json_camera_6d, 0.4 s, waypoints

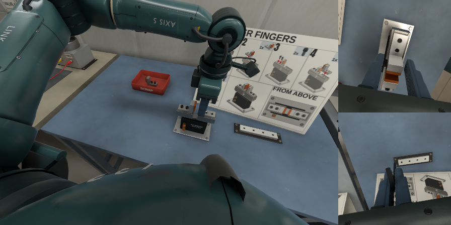R 364 -19 242, 0 65 76, -98 -17 14, 5. L 102 -18 409, 0 64 77, -30 73 -61, 34. Base. Head 17 50. Camera 1279, 0 -64 -76
{"right": {"position": [0.364, -0.019, 0.242], "rotation": [-0.216, 0.746, -0.631, -0.976, -0.167, 0.137], "gripper": 0.005}, "left": {"position": [0.102, -0.018, 0.409], "rotation": [0.954, 0.231, -0.191, -0.300, 0.730, -0.614], "gripper": 0.034}, "base": [0.000, 0.000, 0.000], "head": [0.296, 0.870]}

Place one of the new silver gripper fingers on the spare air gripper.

{"right": {"position": [0.363, -0.019, 0.242], "rotation": [-0.216, 0.746, -0.630, -0.976, -0.166, 0.138], "gripper": 0.000}, "left": {"position": [0.102, -0.028, 0.397], "rotation": [0.953, 0.231, -0.194, -0.302, 0.734, -0.608], "gripper": 0.034}, "base": [-0.001, 0.000, 0.001], "head": [0.296, 0.870]}
